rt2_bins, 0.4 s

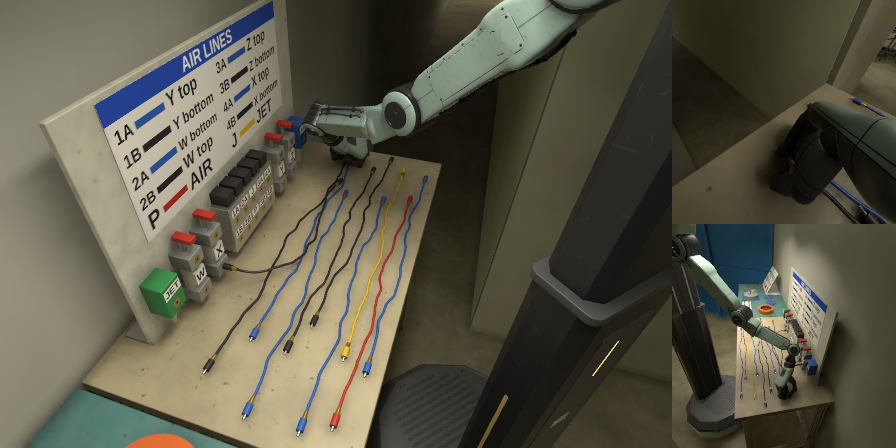R 718 -4 0, 44 -8 -89, -37 -93 -10, 10, tips 22 35 129, 23 77 131, 7 52 89, -13 48 79. Base. Camera -316 602 762, 66 -36 -66, -48 -88 0

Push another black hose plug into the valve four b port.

0 128 128 128 128 128 128 248 128 132 128 129 124 128 128 128 128 128 128 128 128 128 128
